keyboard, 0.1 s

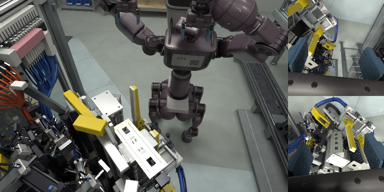R -84 403 933, 0 100 0, 99 0 -14, 94. L 218 383 726, 0 100 0, 99 0 -14, 94. Camera 1747, 0 72 69, 100 0 0

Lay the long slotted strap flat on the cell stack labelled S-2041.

R> x40 L> x40
